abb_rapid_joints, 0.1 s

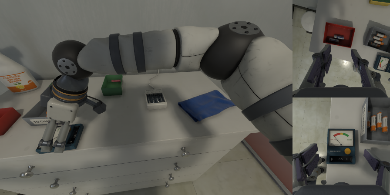R joints 129 -4 84 84 -70 -55 -6, 355 213 51, -2 50 -86, 100 4 0, 106. L joints 138 78 105 91 89 116 -154, 382 485 180, 25 7 -97, 26 -97 0, 49. Torso joints 379. Camera 149 -10 327, 76 -9 -65, -12 -99 0
T_ROB_R: MoveAbsJ [128.9,-4.5,84.3,84.4,-69.8,-54.8,-5.8], vmax, fine, tool0;
T_ROB_R: g_MoveTo 106.2;
T_ROB_L: MoveAbsJ [137.6,78.1,104.6,90.9,88.6,116.0,-153.5], vmax, fine, tool0;
T_ROB_L: g_MoveTo 49.5;
Set_torso [379.0];

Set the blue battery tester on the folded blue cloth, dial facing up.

T_ROB_R: MoveAbsJ [127.5,-6.1,82.1,83.8,-71.3,-52.3,-4.8], vmax, fine, tool0;
